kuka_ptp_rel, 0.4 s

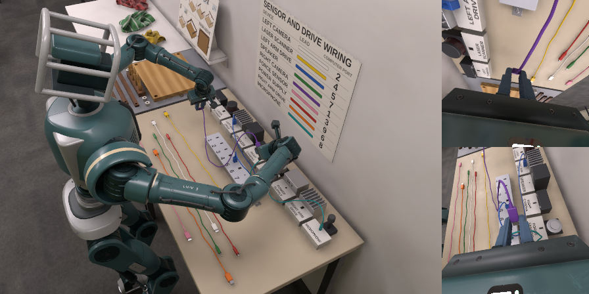R joints 76 37 -80 66 124 -67 -72, 572 -118 188, -1 74 -68, 100 0 -2, 16. L joints 94 40 -109 92 77 -90 -39, 501 277 145, 3 38 -92, -100 6 -1, 16. Torso joints 438. Base. Camera -12 -936 1167, 33 64 -70, 89 -46 0

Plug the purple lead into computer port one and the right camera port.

R: PTP_REL {A1 -2.89, A2 -4.19, A3 3.35, A4 -5.14, A5 3.02, A6 0.56, A7 -4.08}
R: GRIP(0.0)
L: PTP_REL {A1 -5.65, A2 3.81, A3 12.92, A4 -5.57, A5 17.16, A6 11.42, A7 -9.98}
L: GRIP(0.0)
